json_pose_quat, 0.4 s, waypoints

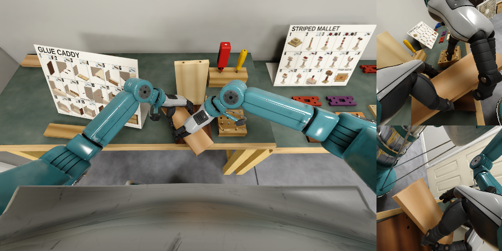R 377 -7 928, 31 21 -93, -57 82 0, 96, tips 15 -12 123, 21 106 124, 4 106 125. L 432 29 905, -18 -13 -97, -56 83 0, 73, tips 15 -3 125, 21 -91 126, 4 -92 125. Base. Head 0 62. Camera 96 0 1475, 47 0 -88, 0 -100 0
{"right": {"position": [0.377, -0.007, 0.928], "rotation": [0.180, -0.293, 0.937, 0.056], "gripper": 0.096, "thumb": [0.015, -0.012, 0.123], "index": [0.021, 0.106, 0.124], "middle": [0.004, 0.106, 0.125]}, "left": {"position": [0.432, 0.029, 0.905], "rotation": [0.107, 0.291, -0.950, 0.033], "gripper": 0.073, "thumb": [0.015, -0.003, 0.125], "index": [0.021, -0.091, 0.126], "middle": [0.004, -0.092, 0.125]}, "base": [0.000, 0.000, 0.000], "head": [-0.001, 1.081]}

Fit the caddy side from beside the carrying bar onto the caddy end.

{"right": {"position": [0.385, -0.003, 0.905], "rotation": [0.181, -0.293, 0.937, 0.056], "thumb": [0.015, -0.010, 0.124], "index": [0.021, 0.104, 0.125], "middle": [0.004, 0.104, 0.125]}, "left": {"position": [0.432, 0.029, 0.906], "rotation": [0.108, 0.291, -0.950, 0.034], "gripper": 0.059, "thumb": [0.018, -0.054, 0.113], "index": [0.020, -0.057, 0.122], "middle": [0.004, -0.073, 0.123]}}
